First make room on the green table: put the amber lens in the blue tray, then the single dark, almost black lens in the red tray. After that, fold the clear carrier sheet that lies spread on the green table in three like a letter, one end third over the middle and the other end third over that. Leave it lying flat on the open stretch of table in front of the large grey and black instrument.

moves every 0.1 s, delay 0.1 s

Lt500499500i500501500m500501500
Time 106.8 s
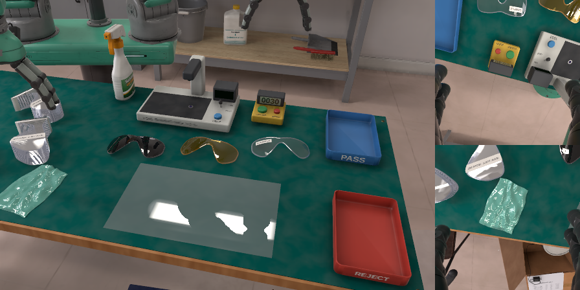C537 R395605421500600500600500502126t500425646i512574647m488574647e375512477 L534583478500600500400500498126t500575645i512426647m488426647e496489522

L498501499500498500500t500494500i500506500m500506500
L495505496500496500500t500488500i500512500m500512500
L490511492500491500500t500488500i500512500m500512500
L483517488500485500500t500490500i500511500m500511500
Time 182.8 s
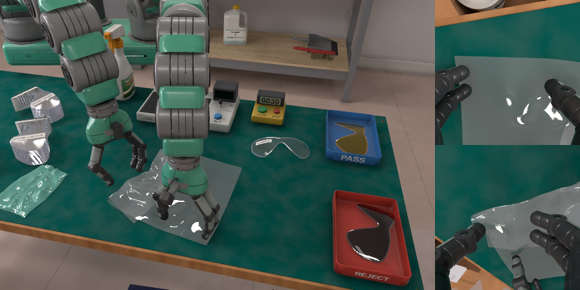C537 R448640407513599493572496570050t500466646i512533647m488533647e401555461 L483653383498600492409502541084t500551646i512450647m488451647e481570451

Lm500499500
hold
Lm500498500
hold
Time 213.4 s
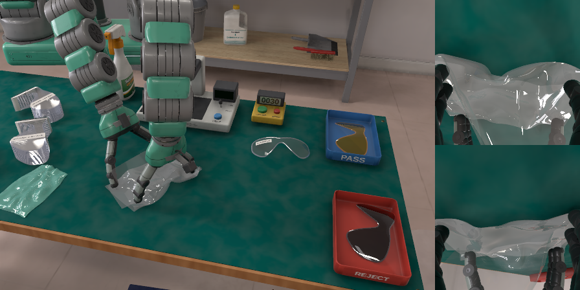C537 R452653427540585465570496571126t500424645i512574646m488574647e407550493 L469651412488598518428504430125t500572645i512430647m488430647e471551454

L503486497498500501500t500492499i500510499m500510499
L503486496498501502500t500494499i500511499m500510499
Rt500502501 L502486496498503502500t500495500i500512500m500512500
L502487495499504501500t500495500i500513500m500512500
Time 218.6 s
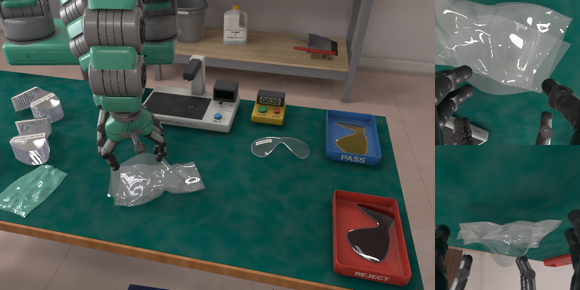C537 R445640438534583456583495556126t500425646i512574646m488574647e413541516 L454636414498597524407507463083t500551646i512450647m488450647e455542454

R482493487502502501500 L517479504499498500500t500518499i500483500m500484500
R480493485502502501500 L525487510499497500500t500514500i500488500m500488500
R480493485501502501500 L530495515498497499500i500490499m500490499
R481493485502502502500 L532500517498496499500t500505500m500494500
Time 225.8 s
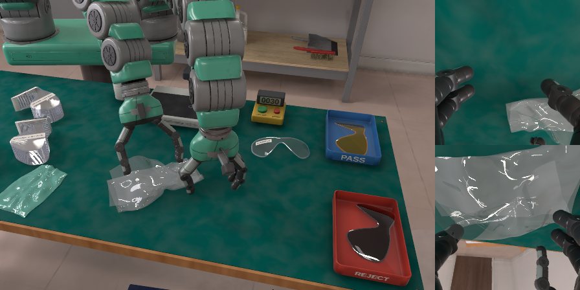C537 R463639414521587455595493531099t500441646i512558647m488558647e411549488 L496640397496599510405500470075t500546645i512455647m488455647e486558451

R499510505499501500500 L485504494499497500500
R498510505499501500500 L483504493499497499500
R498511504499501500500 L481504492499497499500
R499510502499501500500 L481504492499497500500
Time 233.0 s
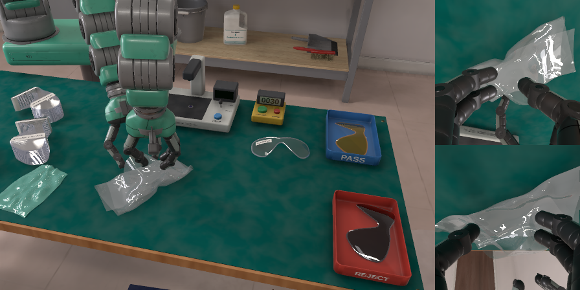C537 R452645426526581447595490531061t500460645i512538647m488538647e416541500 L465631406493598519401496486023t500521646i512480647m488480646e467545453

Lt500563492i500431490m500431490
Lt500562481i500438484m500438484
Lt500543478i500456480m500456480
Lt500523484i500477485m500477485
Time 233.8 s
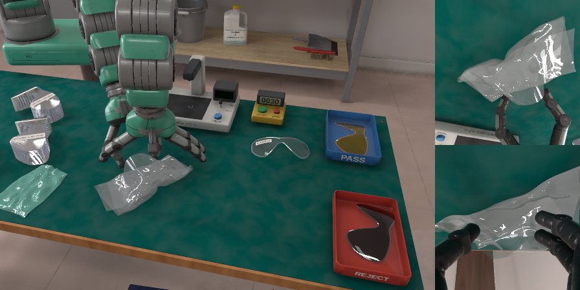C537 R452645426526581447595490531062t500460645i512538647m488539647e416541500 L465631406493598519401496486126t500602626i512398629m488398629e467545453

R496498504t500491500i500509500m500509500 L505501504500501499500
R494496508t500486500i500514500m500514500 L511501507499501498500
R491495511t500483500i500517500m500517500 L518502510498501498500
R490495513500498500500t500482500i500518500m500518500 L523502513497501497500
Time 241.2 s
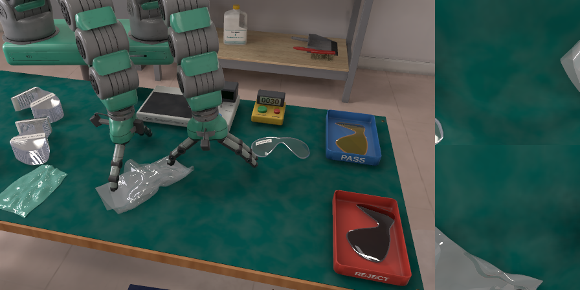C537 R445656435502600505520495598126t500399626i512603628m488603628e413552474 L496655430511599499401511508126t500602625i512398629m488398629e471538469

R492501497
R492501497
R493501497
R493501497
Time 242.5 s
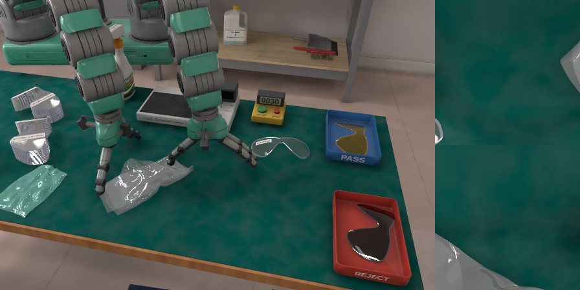C537 R438657432501600505520494598126t500397625i512603628m488603628e409551472 L496655430511599499401511508126t500602625i512398629m488398629e471538469

Rt500502501 L501500501t500495504i500504502m500504502
L501495501500499498500t500490508i500510506m500510506
L501488501500498499500t500488510i500513508m500513508
L501479501501496500500t500489510i500513509m500513509
R500500500 L501473501501494500500t500490508i500512508m500512508
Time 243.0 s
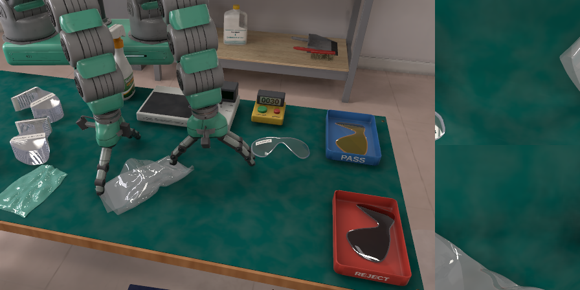C537 R438657432501600505520494598126t500398625i512603628m488603628e408551472 L496653431511599499401511507126t500595632i512407634m488407634e470537469

R501496501502501499500 L500470502502493501500t500489508i500512508m500513508
R502491501502501497500 L500471501502493501500t500487508i500513507m500513507
R503487500502501496500 L497474497502492502500t500488506i500512505m500511505
R503485500502501496500t500499500 L493479493502491502500t500489504i500511503m500510503
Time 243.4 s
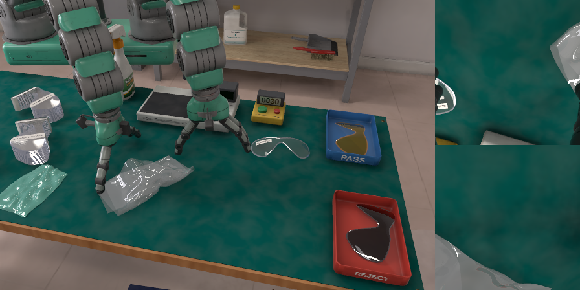C537 R439655432503600507520493598126t500399626i512603628m488603628e408550472 L496641431510599502401510498126t500582642i512421644m488421644e469529472

R503484501502501496500 L491486489501492502500t500492501i500510501m500510501
R505484502502501495500 L489494489501493502500t500495501i500512501m500513501
R507486503501501495500 L489499488500494501500t500496500i500512500m500512500
R510487504501502494500 L488501488500494501500t500494500i500512500m500512500
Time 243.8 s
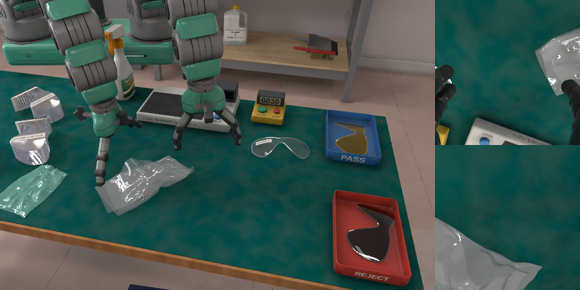C537 R440648433509599509521489597126t500398626i512603628m488603628e404546472 L493635428507600505401508486118t500570645i512435647m488435647e469527471

R513488506501503494500 L488502489500494501500t500490500i500511500m500511500
R514489508501504494500 L489503489500495501500t500490500i500512500m500512500
R515490509501504494500 L489502488499495501500t500491500i500512500m500512500
R515490508501504493500 L489501487499495502500t500492500i500512500m500512500
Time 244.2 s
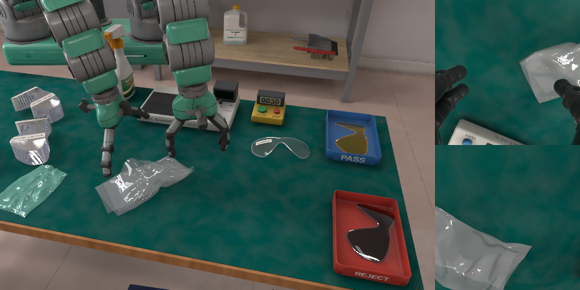C537 R446643435518598509524486596126t500398626i512603628m488603628e402542473 L488635423506600506403507478094t500561646i512449647m488449647e467530468

R516491508501504493500 L489501488499495502500t500491500i500511500m500511500
R516491509501504494500 L489502489500495501500t500491500i500505500m500505500
R515491509501504494500 L488503490500495501500t500490500i500504500m500504500
R514491508501504494500 L489503489500495501500t500490500
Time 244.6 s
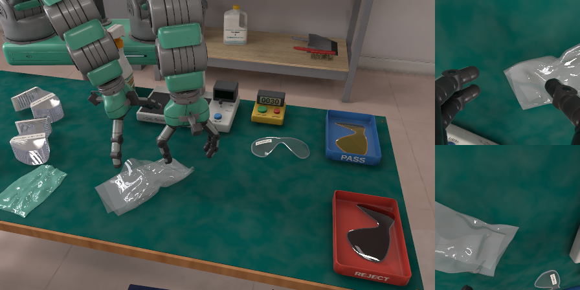C537 R452639439527596509528483594126t500398626i512603628m488603628e401539475 L483636418504600505405505471072t500550646i512462647m488462647e467532465

R512491506500504494500 L489502488499495501500t500490500
R510493505500503495500 L489502487499495501500t500494499i500507499m500507499
R506496503 L489502488499495502500t500499500i500501500m500501500
L489502489500495502500t500496500i500502500m500502500
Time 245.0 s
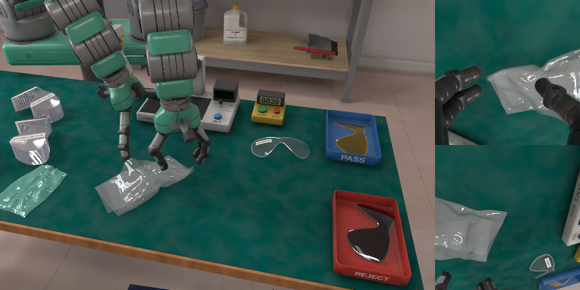C537 R458636442535593508532480593126t500398626i512603628m488603628e399537477 L479637413502600505407504464058t500539646i512464647m488464647e466535462

L489502489500495501500t500499500i500497500m500497500
L489502489500495501500i500498500m500498500
L489503489499495501500
L490503489499495501500
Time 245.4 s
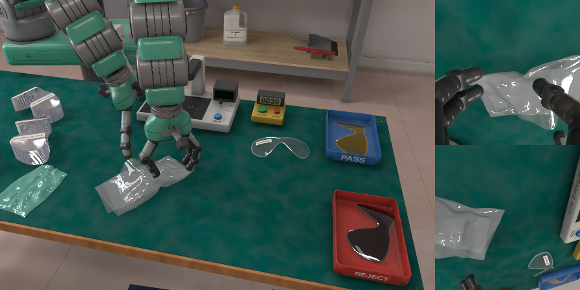C537 R458635442536593508532480593126t500398626i512603628m488603628e399537477 L474637408500600505410502457056t500537646i512464646m488464646e465538459

L490501490500495501500
L492500492500496501500e501508497
L495500495
hold
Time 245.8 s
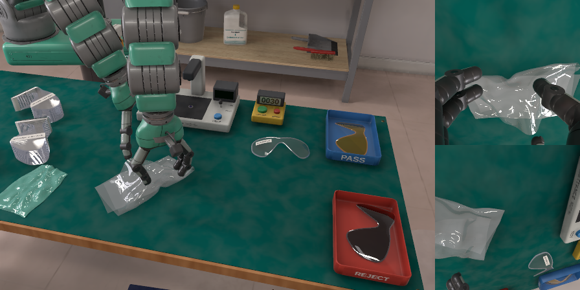C537 R458635442536593508532480593126t500398626i512603628m488603628e399537477 L470638403498600505413501451057t500538645i512464646m488464646e465542457

hold
hold
hold
R500501500 L500501501499499500500
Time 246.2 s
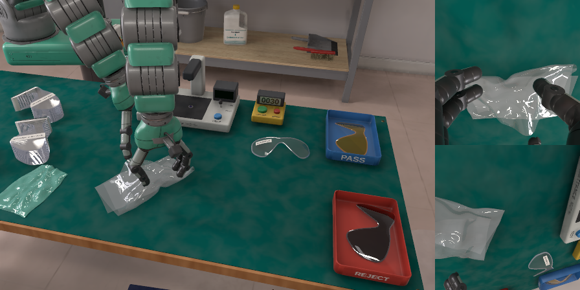C537 R458635442536593508532480593126t500398626i512603628m488603628e399537477 L470638403498600505413501451057t500538645i512464646m488464646e465542457

R503505499 L498504502498496499500
R505509498 L496507503498493498500
R504511499 L495508504498495498500
R501510500 L495508504
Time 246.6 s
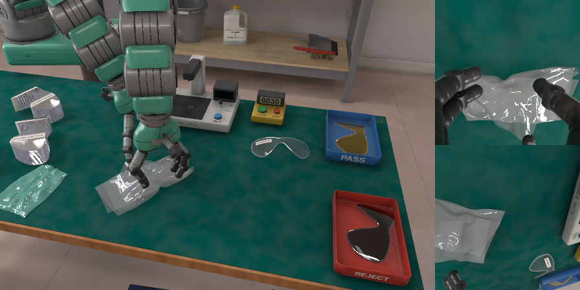C537 R460638442536593509532479593126t500398626i512603628m488603628e400539477 L468641404499600503416501445057t500538645i512464646m488464646e463541458

R498509502 L496509505
R497509503 L496510505
R498509503 L497509503
R499508502 L498509502
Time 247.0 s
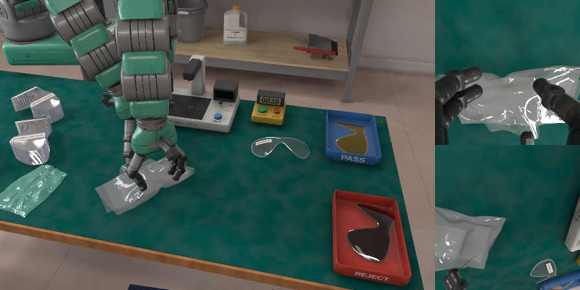C537 R459642443536593508532479593126t500398626i512603628m488603628e400541476 L467644406500600502417501445057t500538645i512464646m488464646e461542459

R499507501 L499509501
R498506501 L499509501
R498505501 L499509501
R499504501 L499508501
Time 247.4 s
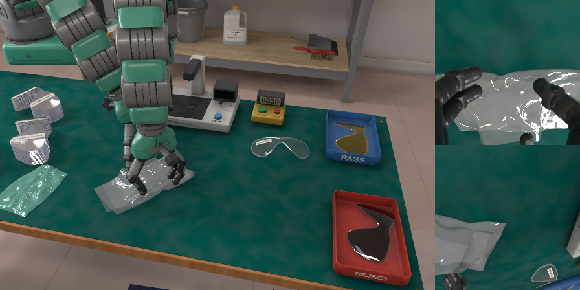C537 R458645443536593508532480593126t500398626i512603628m488603628e400542476 L466648407500600502417501445057t500538645i512464646m488464646e460544458

L499508501
R499502501 L499508501
R499502501 L500507501
L500506501m500499501
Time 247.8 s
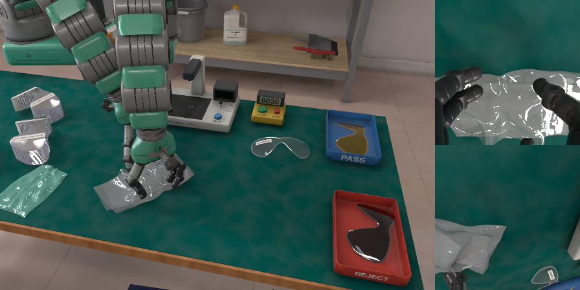C537 R458646444536593508532480593126t500398626i512603628m488603628e400543476 L466651407500600502417501445056t500538645i512464646m488464646e460545458

R500501501 L500504500m500498501
R499501501 L500503500
hold
hold
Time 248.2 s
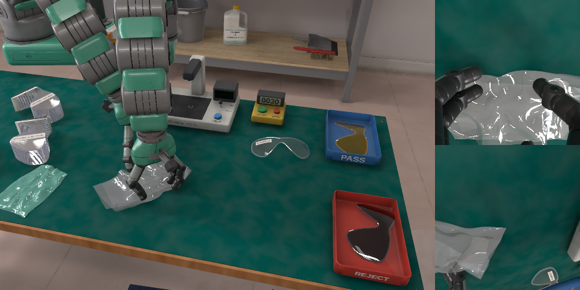C537 R458647444536593508532480593126t500398626i512603628m488603628e400543476 L466652407500600502417501445057t500538645i512464646m488464647e460546457

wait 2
R498497499500498502500 Lm500498500
R496493497500496505500
R492490495499494508500
R490491494499493509500
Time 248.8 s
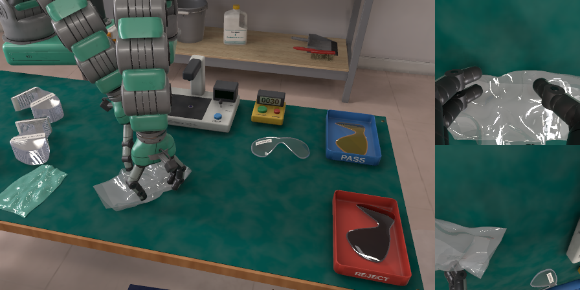C537 R457645444533594509530481593126t500398626i512603628m488603628e401542476 L466652407500600502417501445057t500538645i512464646m488464647e460546457

R488498494499492510500
R487504492498492510500
R487508493498491509500
R487509493498492508500 Lt500500501
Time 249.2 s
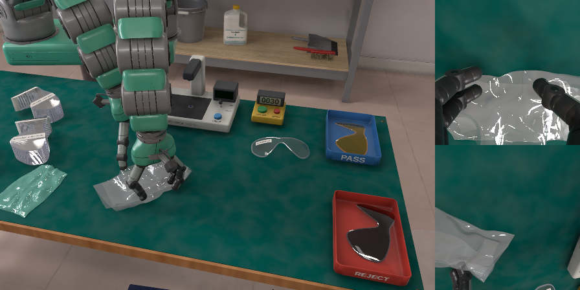C537 R452644441519598510522486597126t500398626i512603628m488603628e406541476 L466652407500600502417501445057t500538645i512464646m488463647e460546457

R487510493498492508500
R488509494498492508500
R490508495499494507500
R492508495499495506500
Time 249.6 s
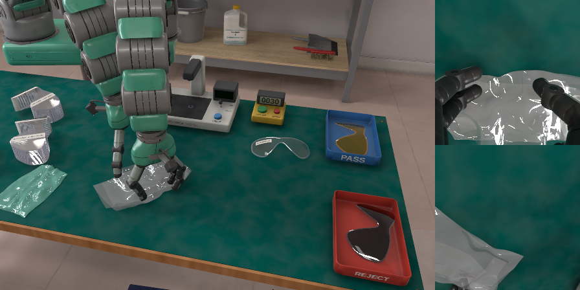C537 R446648438506599509511491599126t500398626i512603628m488603628e409544475 L466652407500600502417501445057t500537646i512464646m488463647e460546457

R496511496
R499514498498499501500
R500515499 Lt500500499
R500512500
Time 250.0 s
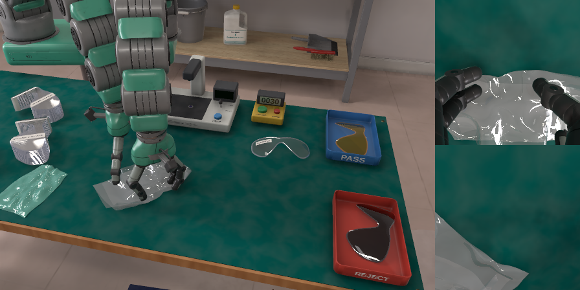C537 R444652436501600507507493599126t500398626i512603628m488603628e412548474 L466652407500600502417501445057t500537646i512464646m488463647e460546457

R499509500 Lm500499500
R500505500
R498503499
R496502498501500500500
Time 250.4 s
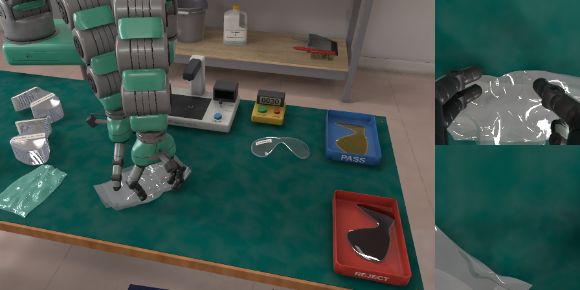C537 R444656436501600506507494600126t500398625i512603628m488603628e412550474 L466652407500600502417501445057t500538645i512464646m488463646e460546457

R493502497t500501500
R491502496
R489502495
R488502495 L500501500m500499501
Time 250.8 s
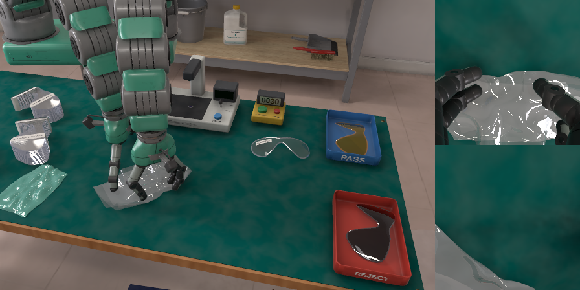C537 R441656435501600506506494600126t500398625i512603628m488603628e411550473 L466652407500600502417501445057t500538645i512464646m488463646e460546457

R488502495
R489502494
R490502494t500499500
R490502495
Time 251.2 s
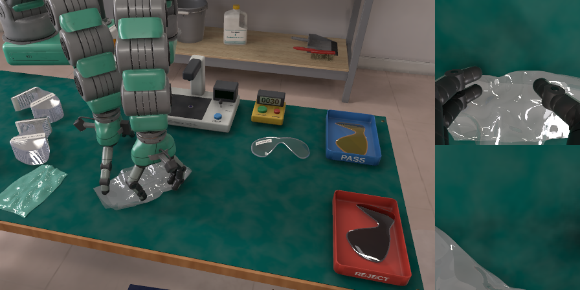C537 R437656432501600506506494600126t500399626i512603628m488603628e408550471 L466652407500600502417501445057t500538645i512464646m488463647e460546457

R492502497 Lt500500501
R495501498
R497501499
hold
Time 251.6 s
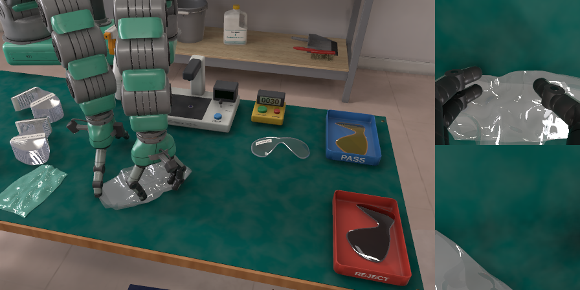C537 R434656431501600506506494600126t500397625i512603628m488603628e405550470 L466652407500600502417501445057t500538646i512464646m488464647e460546457

hold
Rt500501501
Lt500502500i500497501m500497500
R502496501501501499500 Lt500509499i500491500m500490499
R503491501502502497500t500502501 L500502500499499500500t500517499i500486500m500483499
R504485501503502495500 L499501500499499499500t500525498i500483499m500476498
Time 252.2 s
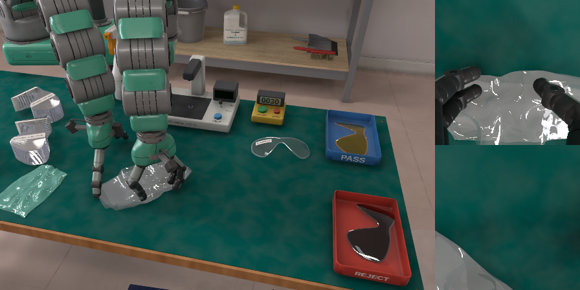C537 R434656431501600506507494600126t500397625i512603628m488603628e405549470 L466652407500600502417501445061t500539646i512461647m488461647e460546457

R505482501503502494500t500500499 L499501500t500530497i500482500m500469497
R508481503503503493500t500499499 L499501500t500533495i500482500m500467495
R511483506503504493500 L499501500499499500500t500529493i500481500m500471494
R515487509502504494500 Lt500517495m500483496
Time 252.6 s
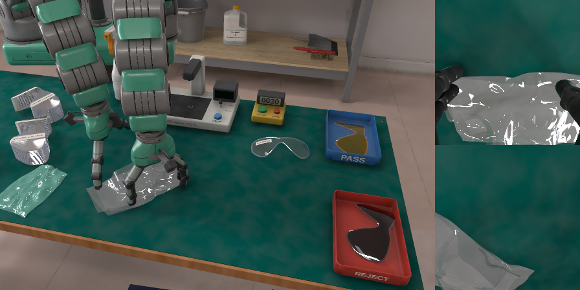C537 R436649431510599510510489599126t500399626i512603628m488603628e401545470 L466653407501600501417501444117t500569644i512440647m488431645e459546458

R518490511502504495500 Lt500505499i500491499m500498501
R520492513502504495500 L500500499t500495503m500508504
R520493513501504494500 Lt500492505m500510505
R520493513501504494500 Lt500493505m500508504
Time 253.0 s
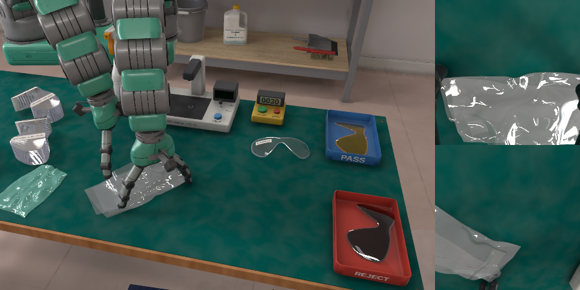C537 R444644436518598512515486598126t500399626i512603628m488603628e401542472 L465653407501600500418501443126t500584641i512426646m488417643e459546458

R520494512501503494500 L499501500t500496503m500505502
R517498510502503495500 Lt500494503i500503502m500505502
R513503509502502496500 L499501500500499500500t500490504i500507503m500508503
R510506508501501497500 Lt500491503
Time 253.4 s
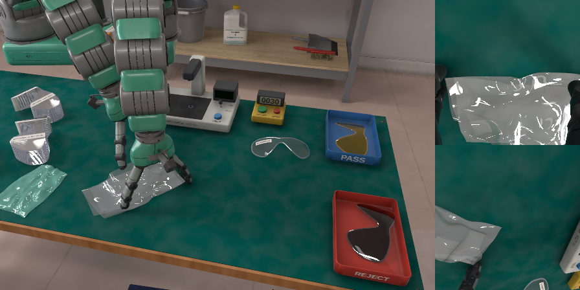C537 R452642441526596512518483597126t500399626i512603628m488603628e401540474 L465653407500600500418501443126t500578645i512425646m488423645e459546458

R508507506501501497500 Lt500495502i500503501m500505502
R505507504 Lm500503501
R503506503501500498500 Lt500499500i500499499
R502504502 L499502500m500501501
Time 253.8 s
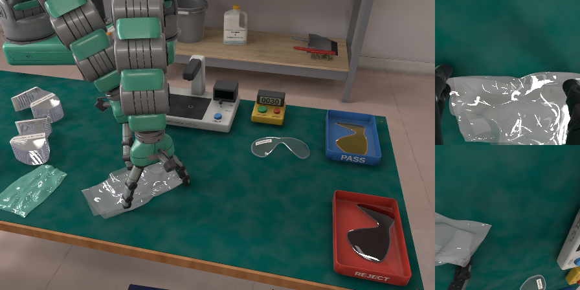C537 R455645444530594513519480596126t500399626i512603628m488603628e402542475 L465653407500600500418500443126t500573647i512430648m488426647e459546458

Lt500500499
hold
hold
R500500500 Lm500502500
L500501500
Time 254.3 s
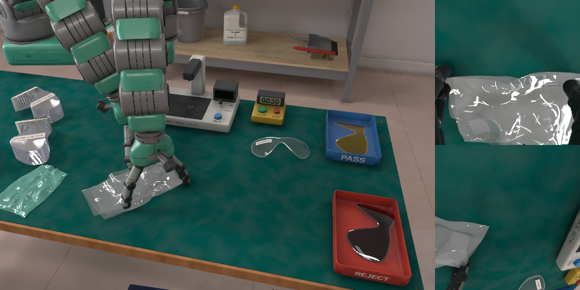C537 R456646444531594514519480596126t500399626i512603628m488603628e402543474 L465653407500600500418500442126t500573646i512429648m488426647e458546458

Li500500499
R501500500
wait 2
Re502495498
Lt500499500
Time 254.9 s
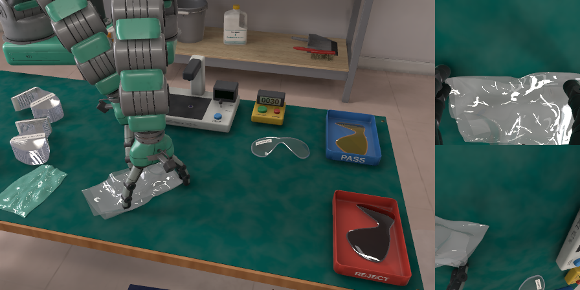C537 R456646444531594514519480596126t500399626i512603628m488603628e402543474 L465653406500600500418500442126t500573646i512430647m488426646e458546458

hold
R500499500e503496499 L500501500
Re503496499 Li500501500m500502500
R499500500
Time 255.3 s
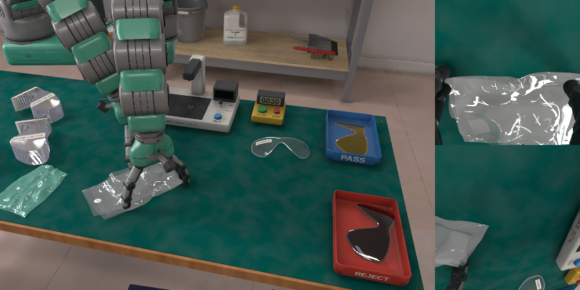C537 R456645444531594514519480596126t500399626i512603628m488603628e403541474 L465653406500600500418500442126t500573645i512429647m488427646e458546458

L500501500
Re504498501
Re505498502 Lt500498501m500502501
R499499499500500501500e506498502
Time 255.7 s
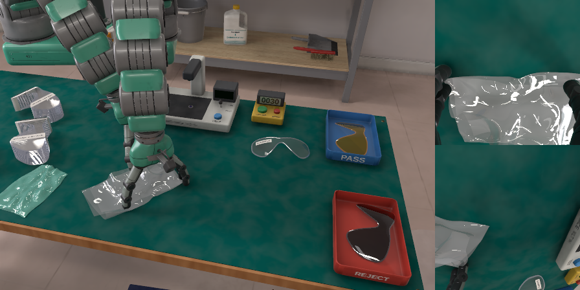C537 R456645444531594514519480596126t500399626i512603628m488603628e403541474 L465653406500600500418500443126t500573645i512431647m488427646e458546458

R497498498499499503500e507498503
R495497497499497505500e509497503
R492496495499496507500e511496501
R490497494498496508500e511498501
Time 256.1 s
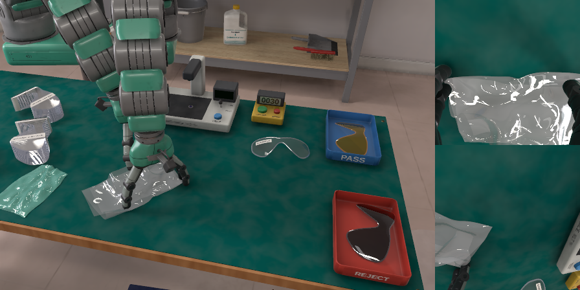C537 R454644443526596513517482597126t500399626i512603628m488603628e403541474 L465653406500600500418500443126t500573646i512431647m488427646e458546458

R489500494498496509500e509501501 L500501500
R490502493498496508500e509503500
R489504492497496508500e506506499
R490505494497495507500e504507500
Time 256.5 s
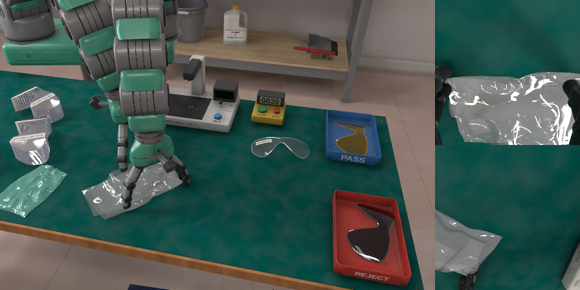C537 R450645440514598512513487598126t500399626i512603628m488603628e407541474 L465653406500600500418500443126t500573646i512431647m488428646e458546458

R489506495497495507500e502509500
R491505495497496507500e500510501
R489508497498497507500
R489511501499497506500
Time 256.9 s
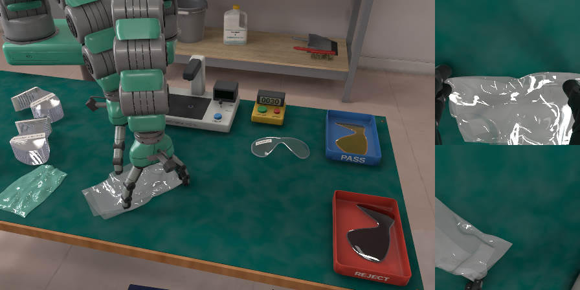C537 R446645437505600508509492599126t500399626i512603628m488603628e409542474 L465653406500600500418500443126t500573646i512431647m488428646e458546458

hold
R498503501 Le502506503
hold
L500501500e504507504
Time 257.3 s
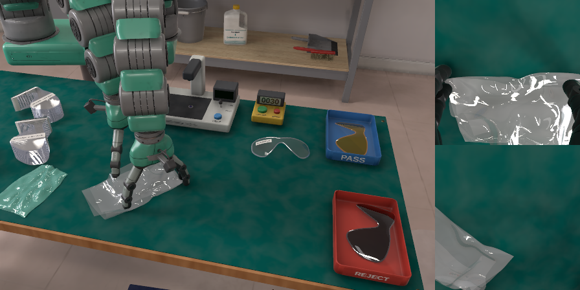C537 R444647437501600507507493599126t500399626i512603628m488603628e409545475 L465653406500600500418500442126t500573645i512430647m488428647e459547458

R500503500500499500500 L499499500e503504503
R500507500 L499496499
R499511500 L499491498
R499512499 L498487497499500501500t500502500i500497500m500499500
